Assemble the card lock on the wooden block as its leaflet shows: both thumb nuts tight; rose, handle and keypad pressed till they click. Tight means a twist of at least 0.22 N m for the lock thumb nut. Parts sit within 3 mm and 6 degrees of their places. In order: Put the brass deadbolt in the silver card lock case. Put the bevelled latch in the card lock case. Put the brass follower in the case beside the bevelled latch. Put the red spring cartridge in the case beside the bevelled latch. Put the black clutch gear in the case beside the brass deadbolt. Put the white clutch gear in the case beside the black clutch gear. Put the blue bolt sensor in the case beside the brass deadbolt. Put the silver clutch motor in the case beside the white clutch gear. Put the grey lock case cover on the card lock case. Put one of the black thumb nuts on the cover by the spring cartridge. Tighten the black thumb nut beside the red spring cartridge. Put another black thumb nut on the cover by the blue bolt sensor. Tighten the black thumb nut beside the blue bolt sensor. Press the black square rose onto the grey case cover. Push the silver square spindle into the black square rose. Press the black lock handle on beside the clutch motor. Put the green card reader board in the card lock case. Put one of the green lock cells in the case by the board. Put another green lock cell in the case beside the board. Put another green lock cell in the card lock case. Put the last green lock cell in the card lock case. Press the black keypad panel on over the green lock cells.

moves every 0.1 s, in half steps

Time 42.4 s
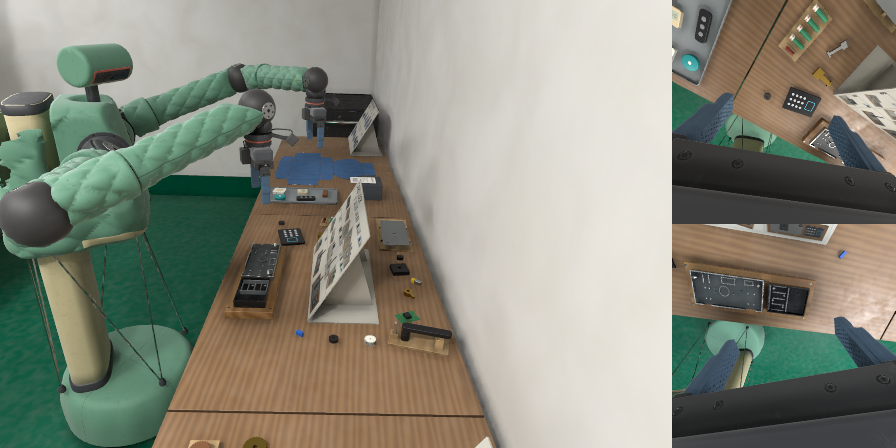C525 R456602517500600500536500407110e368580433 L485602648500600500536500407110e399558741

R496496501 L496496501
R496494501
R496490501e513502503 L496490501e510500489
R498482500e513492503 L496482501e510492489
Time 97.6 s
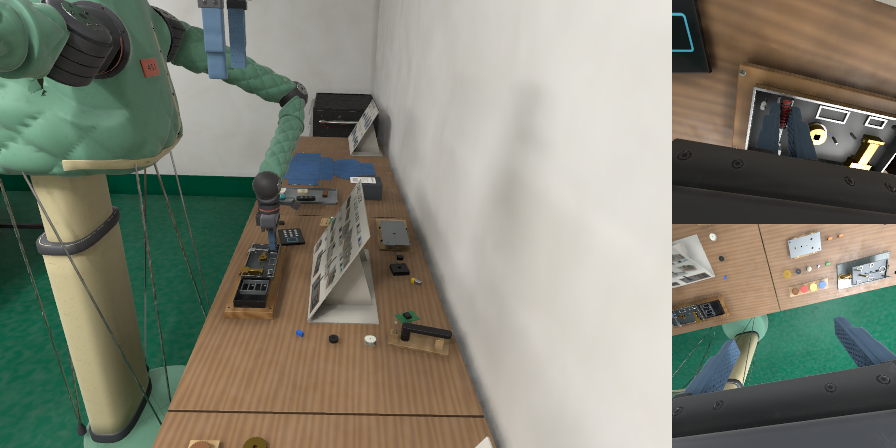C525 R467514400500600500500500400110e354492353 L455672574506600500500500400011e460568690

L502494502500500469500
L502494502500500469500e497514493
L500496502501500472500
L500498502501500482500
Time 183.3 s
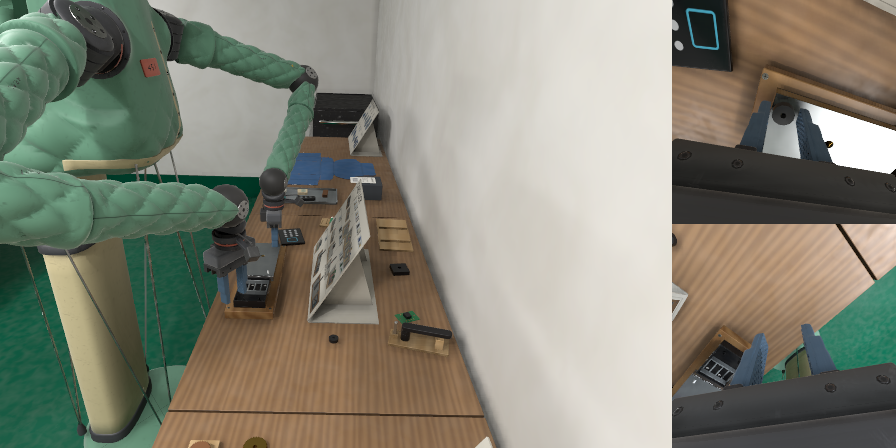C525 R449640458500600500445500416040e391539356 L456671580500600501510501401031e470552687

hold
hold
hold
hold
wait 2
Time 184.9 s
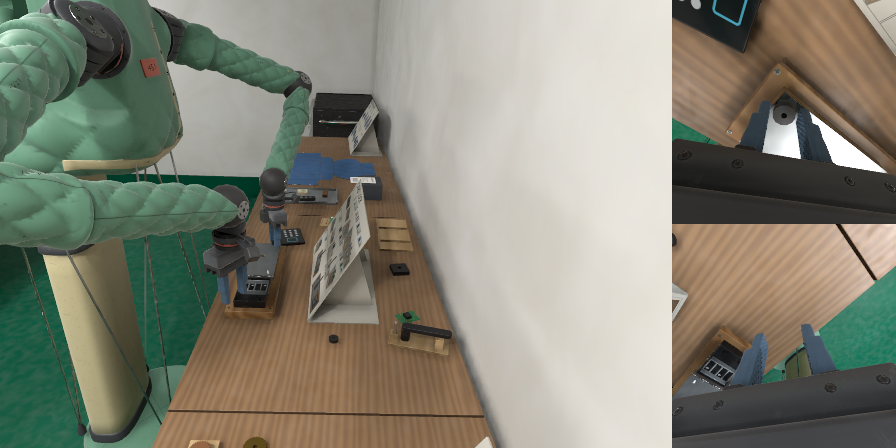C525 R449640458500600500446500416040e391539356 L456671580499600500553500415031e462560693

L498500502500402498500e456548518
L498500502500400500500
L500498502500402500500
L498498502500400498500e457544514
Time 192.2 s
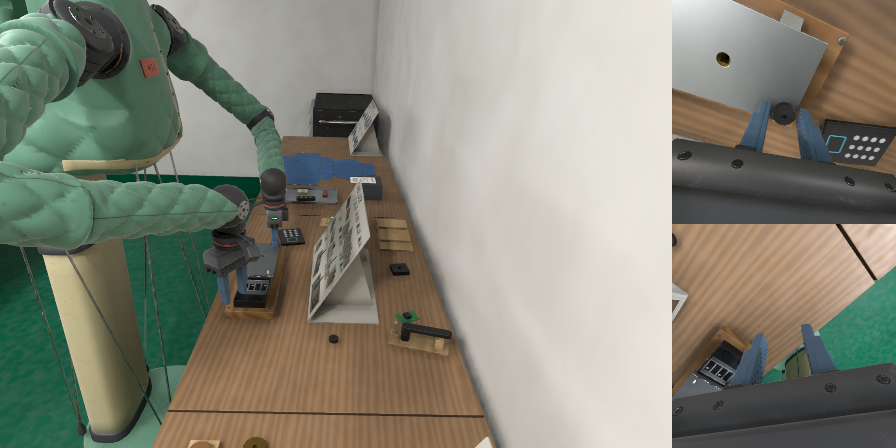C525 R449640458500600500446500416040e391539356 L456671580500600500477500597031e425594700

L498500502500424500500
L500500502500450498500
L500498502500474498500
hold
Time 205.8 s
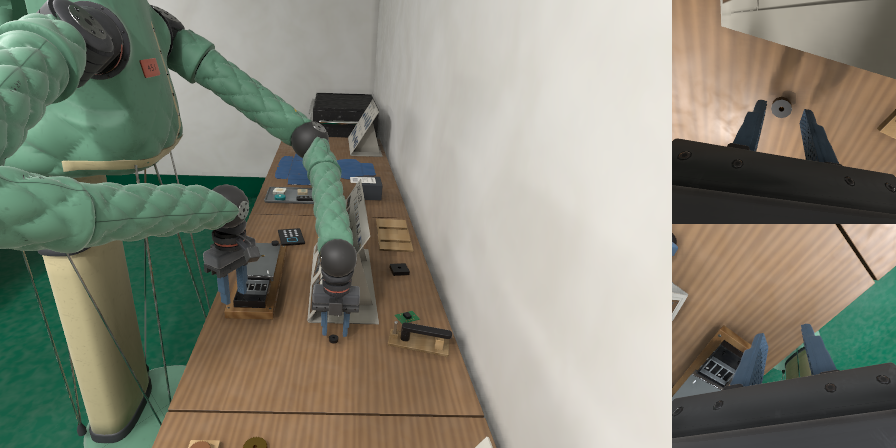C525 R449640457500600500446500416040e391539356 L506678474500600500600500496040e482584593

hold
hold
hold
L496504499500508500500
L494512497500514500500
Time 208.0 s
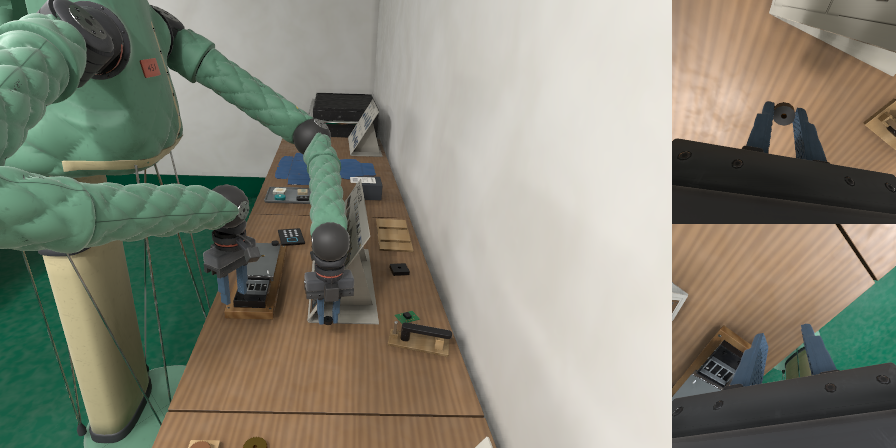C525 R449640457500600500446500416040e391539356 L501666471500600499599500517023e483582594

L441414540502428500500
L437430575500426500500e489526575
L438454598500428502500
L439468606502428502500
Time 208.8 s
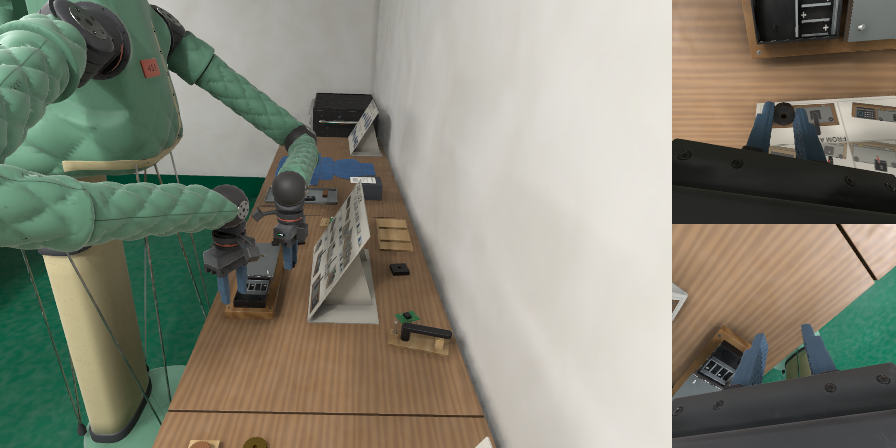C525 R449640457500600500446500416040e391539356 L474649510500600500523500597023e471596634

L427532594502430500500
L426544588500428500500
L430554578500432500500
L436556567500438500500
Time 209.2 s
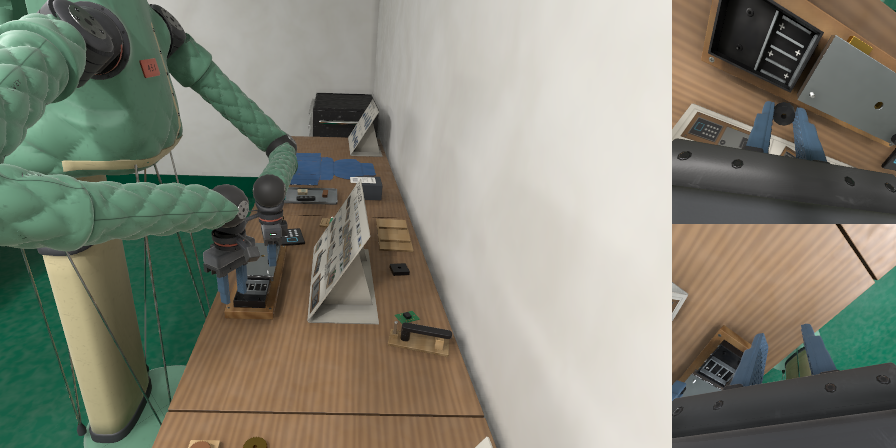C525 R449640458500600500446500416040e391539356 L459660528500600500471500596023e452609652

L450550549500450500500
L465538532502466500500
L483520515502482500500
L495506505500494500500
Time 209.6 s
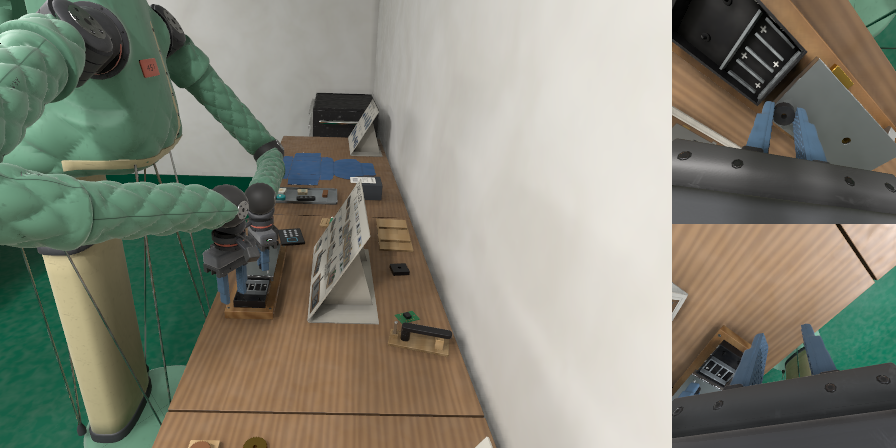C525 R449640457500600500445500416040e391539356 L453666534500600500450500587023e440615659

hold
hold
L510498510
L519500516
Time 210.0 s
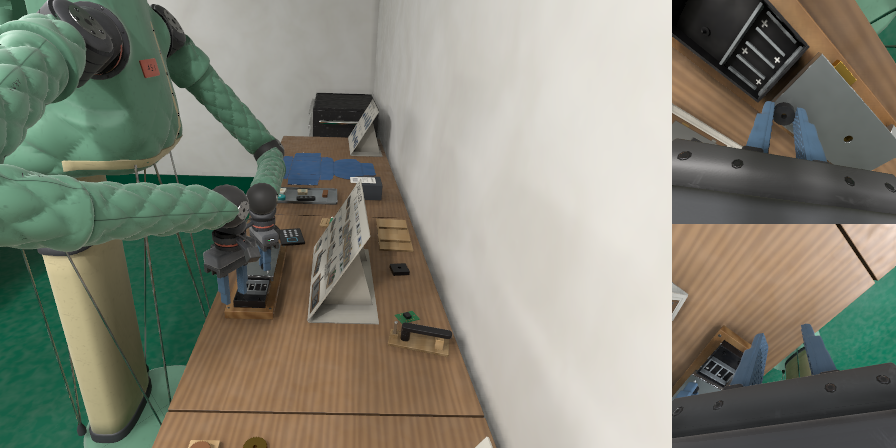C525 R449640458500600500446500416040e391539356 L455667535500600500450500587023e440615660

L514504513
L505506505
L498512502
L496514499
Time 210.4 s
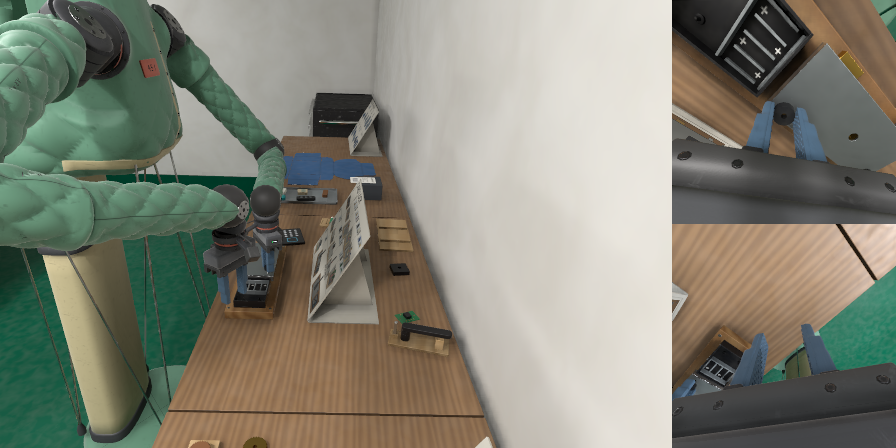C525 R449640458500600500446500416040e391539356 L456669536500600500450500587023e440614661

L498508500
L498504502500508500500
L498498502498544500500
L498498502498582500500
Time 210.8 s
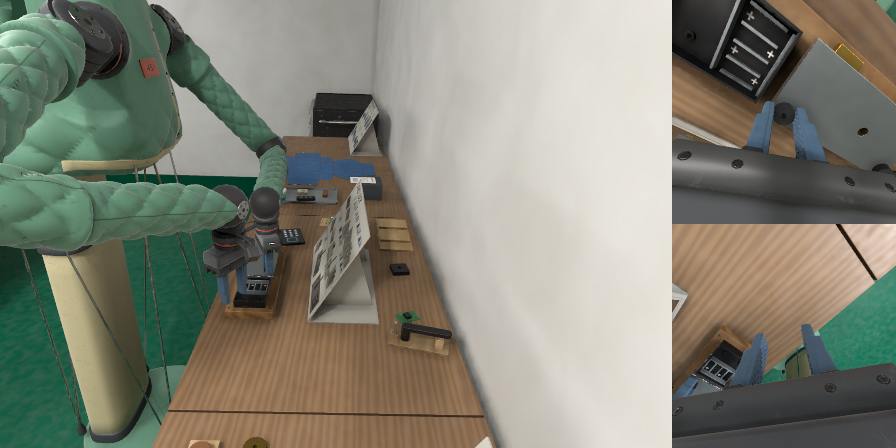C525 R449640458500600500446500416040e391539356 L456670536500600500470500595023e442613661

L498498502500600500500
L498498502500606500500e574436496
L498498502500604500500
L498498502500604500500
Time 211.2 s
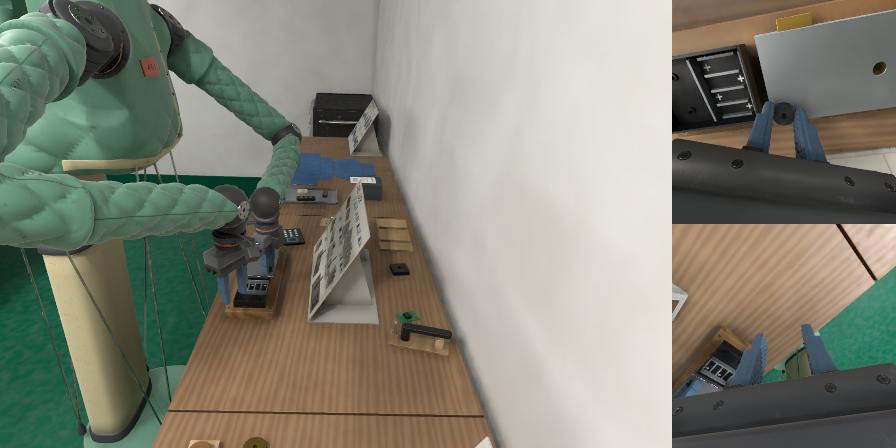C525 R449640458500600500446500416040e391539356 L456670536500600500547500588023e456600661

L498498502498606500500e566436486
L498498502498604500500
L498498502498604500500
L498498502498606500500e560434475
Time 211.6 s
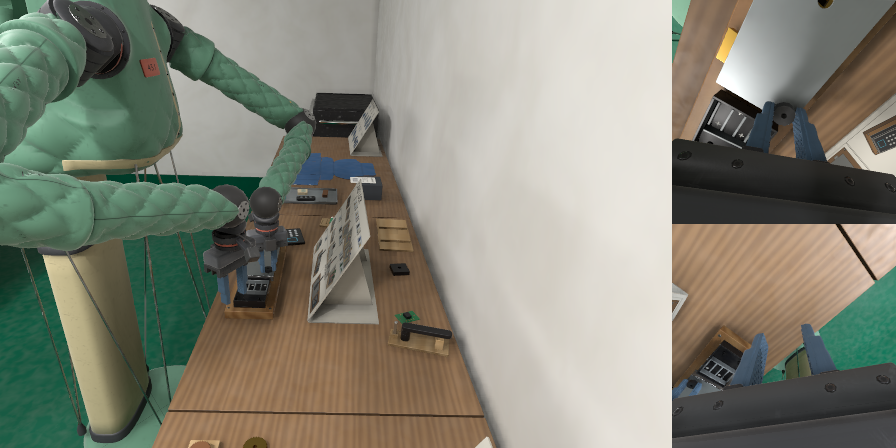C525 R449640458500600500446500416040e391539356 L456670536500600500593500537023e469586658

L498498502498604500500
L498498502500604498500
L498498502500604498500e554432464
L498498502498602500500
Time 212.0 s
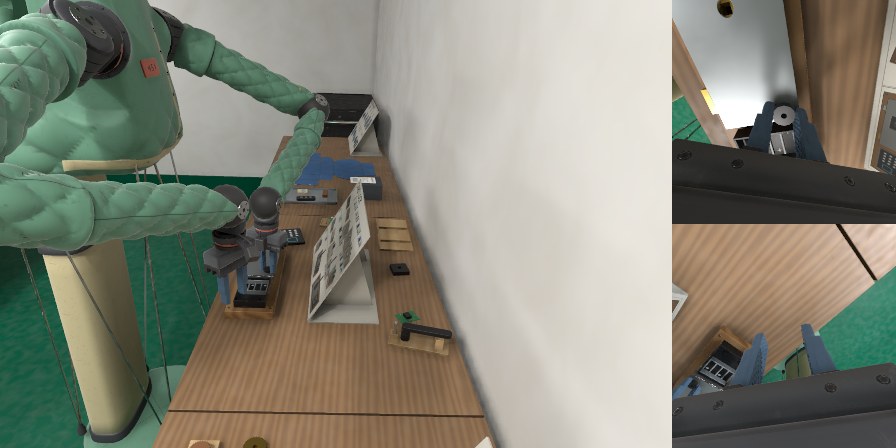C525 R449640457500600500446500416040e391539356 L456670536500600500588500452023e481572651

L498498502500602500500
L498498502500604498500e548428450
L498498502498604500500
L498498502500606500500
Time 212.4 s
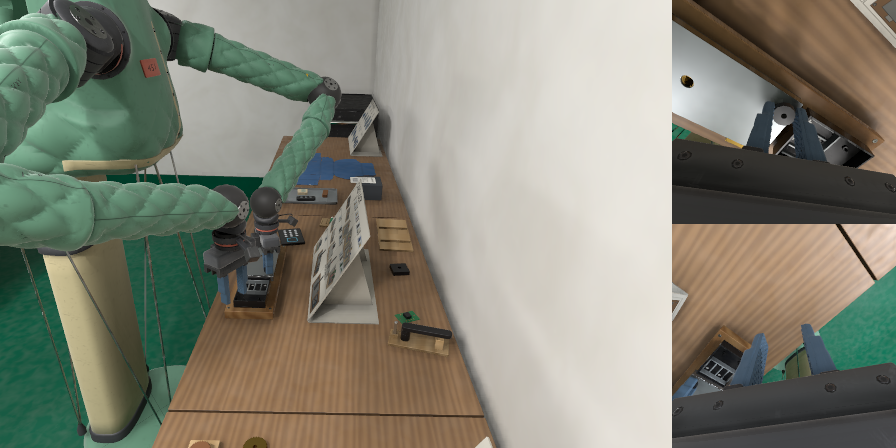C525 R449640457500600500446500416040e391539356 L456670536499600500528500404023e491557642

L498498502500604498500e539426436
L498498502500604498500
L498498502500602498500
L498498502500604498500e529424422
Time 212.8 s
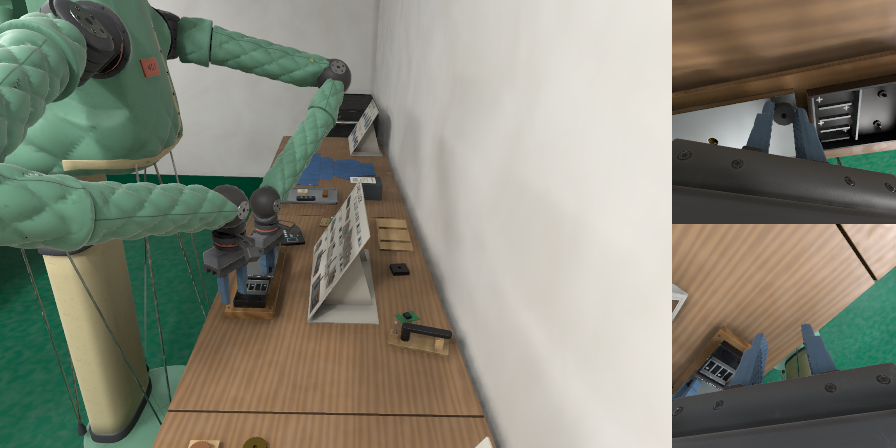C525 R449640457500600500446500416040e391539356 L456670536500600500451500413023e498541628

L498498502500604500500
L498498502500602500500
L498498502498602498500e513426403
L497496504500602498500e508428404
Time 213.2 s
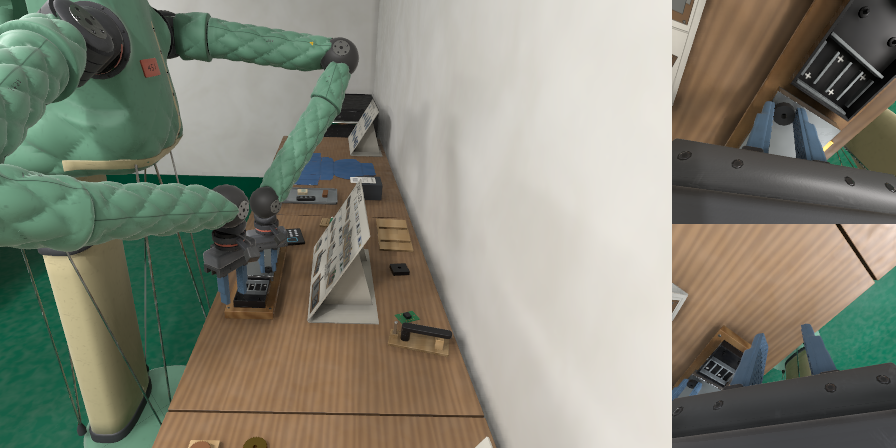C525 R449640457500600500446500416040e391539356 L456670536500600499403500474023e502524609

L498496502500576498500e502470456
L497496504500548500514e499506504
L497496504500526500508e499514514
hold
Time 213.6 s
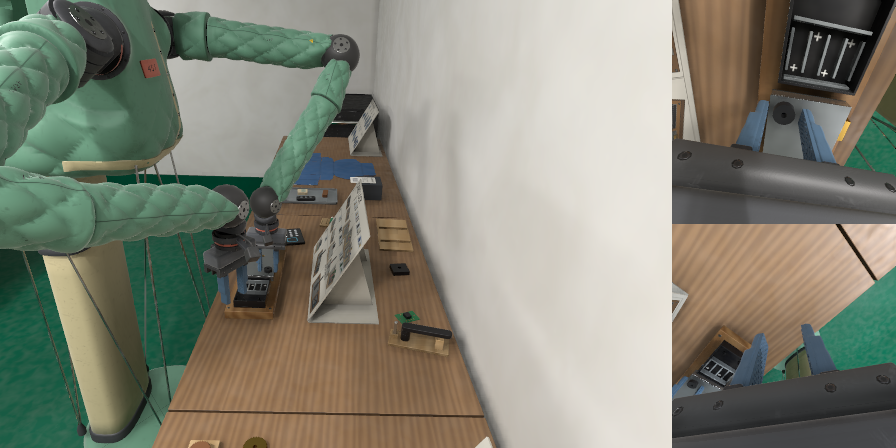C525 R449640458500600500445500416040e391539356 L456670536500600500400500506031e503522607

L498498502
L498498500500500500500
hold
hold
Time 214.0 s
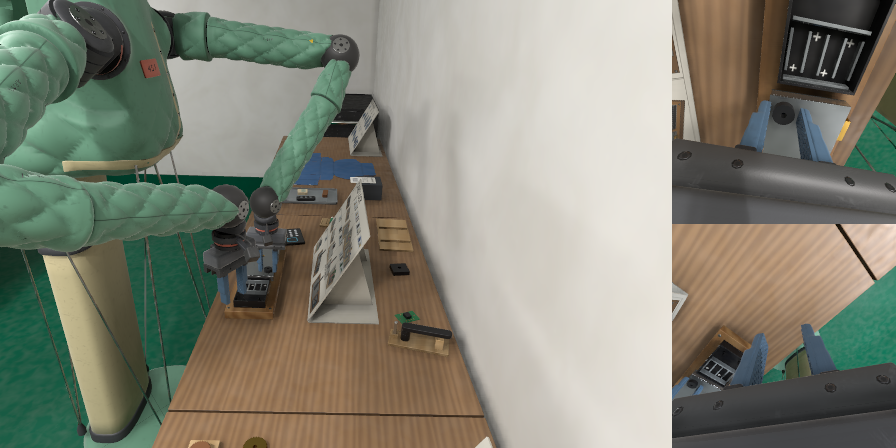C525 R449640457500600500446500416040e391539356 L456670536499600500400500506031e503522607

hold
hold
hold
hold
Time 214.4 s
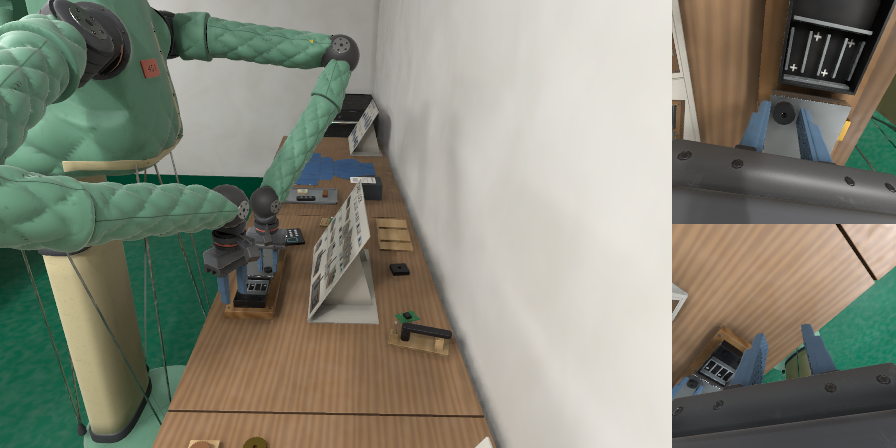C525 R449640458500600500446500416040e391539356 L456670536500600500400500506031e503522607

hold
hold
L498500502
hold
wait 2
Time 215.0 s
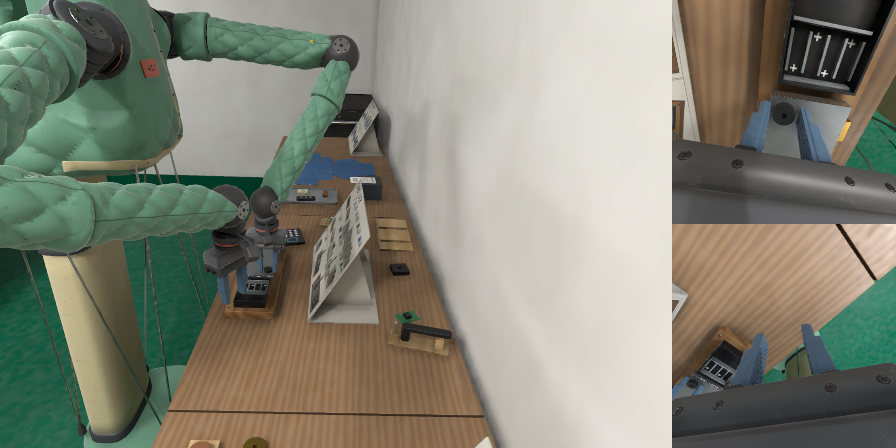C525 R449640457500600500446500416040e391539356 L456670536500600500400500506031e503522607

L498496502500484500500e497526528
L498496502500464500500e491556566
L497498504500434500500
L497500504500406500500
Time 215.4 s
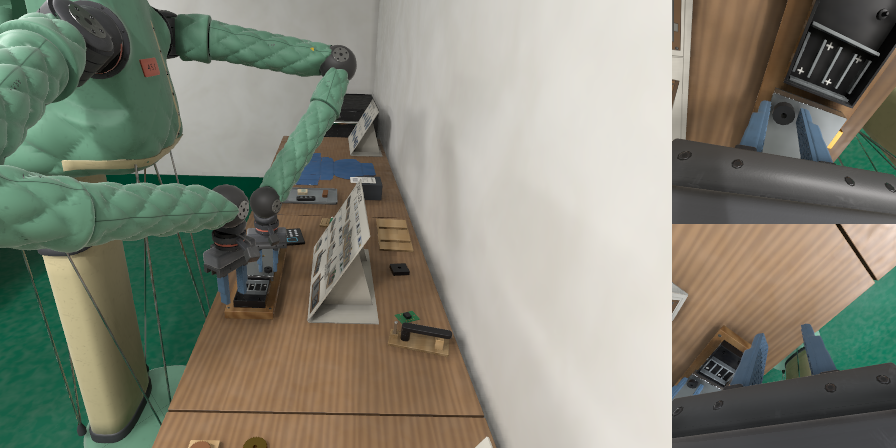C525 R449640458500600500446500416040e391539356 L456670536499600500403499477031e501532619

L498500502500394500500
L498498502500392500500
L498498502500392498500
L498498502500390498500
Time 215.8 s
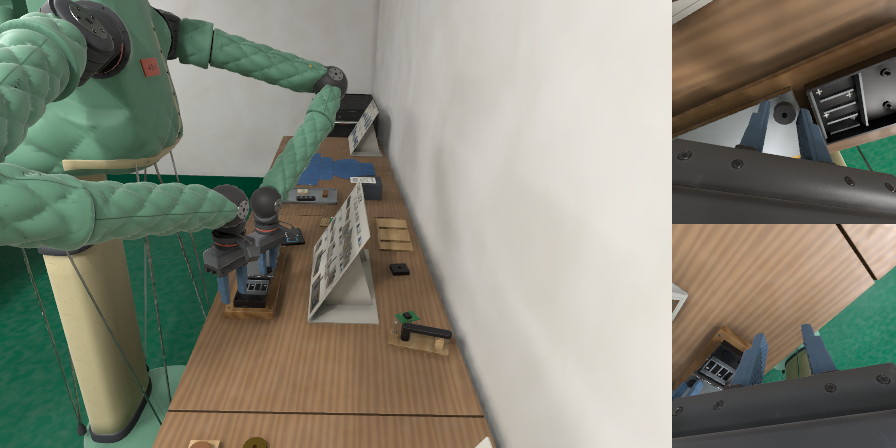C525 R449640458500600500446500416040e391539356 L456670536499600500441500419031e495549636

L498498502500392500500
L498498502498392500500
L498500502498392498500e457572543
L498500502500390500500
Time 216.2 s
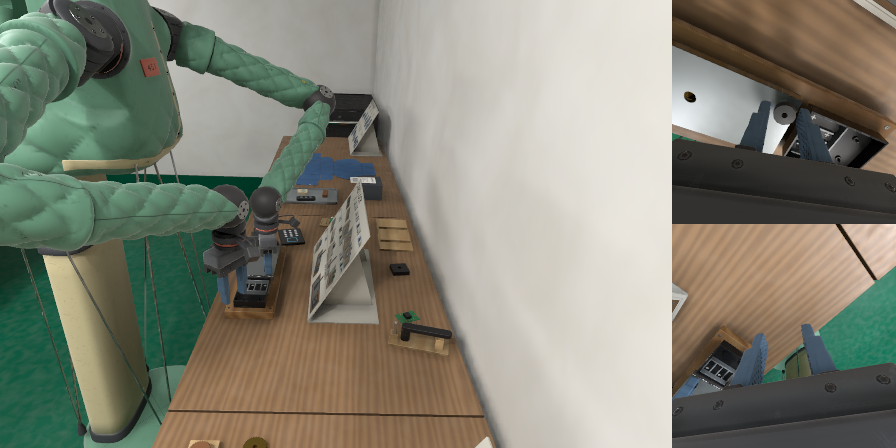C525 R449640457500600500446500416040e391539356 L456670536499600500520500402031e485566648

L498498500500390500500
L500498502500392500500e454562528
L498498502500400498500e466544516
L498498502500404498500
